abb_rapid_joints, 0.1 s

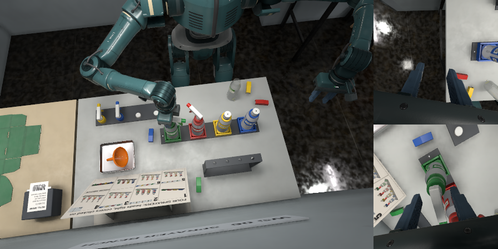R joints 66 47 -61 111 -101 106 164, 426 -207 221, -1 0 -100, -96 27 0, 50. L joints 105 76 -103 109 -88 83 18, 434 374 254, 14 -4 -99, -26 -97 0, 40. Torso joints 440. Base. Camera 749 -167 1021, -34 3 -94, 13 99 -1
T_ROB_R: MoveAbsJ [66.0,46.8,-61.1,111.1,-101.4,106.0,164.0], vmax, fine, tool0;
T_ROB_R: g_MoveTo 49.9;
T_ROB_L: MoveAbsJ [105.0,76.0,-102.6,108.7,-88.4,83.0,17.6], vmax, fine, tool0;
T_ROB_L: g_MoveTo 40.3;
Set_torso [439.7];
Set_base [0.0,0.0,0.0];

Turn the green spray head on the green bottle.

T_ROB_R: MoveAbsJ [66.1,46.8,-61.0,111.1,-101.3,106.1,164.0], vmax, fine, tool0;
Set_base [-0.2,-0.3,0.0];
